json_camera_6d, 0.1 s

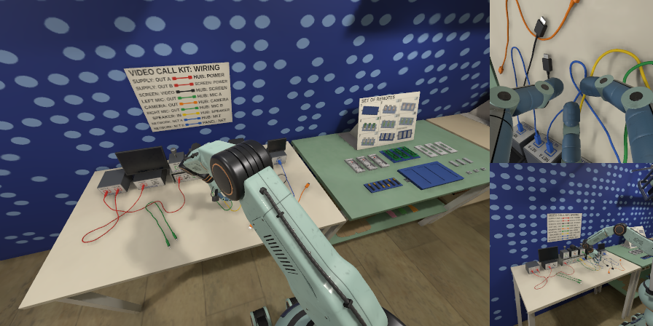R -42 146 756, 64 57 51, -68 11 73, 20, tips 0 -18 147, 16 9 147, -16 9 147. Base. Head -14 44. Camera 731, 0 -72 -69
{"arm": {"position": [-0.042, 0.146, 0.756], "rotation": [-0.357, 0.815, -0.457, -0.679, 0.110, 0.726], "gripper": 0.020, "thumb": [0.000, -0.018, 0.147], "index": [0.016, 0.009, 0.147], "middle": [-0.016, 0.009, 0.147]}, "base": [0.000, 0.000, 0.000], "head": [-0.244, 0.767]}

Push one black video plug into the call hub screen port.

{"arm": {"position": [-0.010, 0.141, 0.768], "rotation": [-0.612, 0.685, -0.396, -0.561, -0.022, 0.828], "gripper": 0.020, "thumb": [0.000, -0.018, 0.147], "index": [0.016, 0.009, 0.147], "middle": [-0.016, 0.009, 0.147]}, "base": [0.000, 0.000, 0.000], "head": [-0.244, 0.767]}
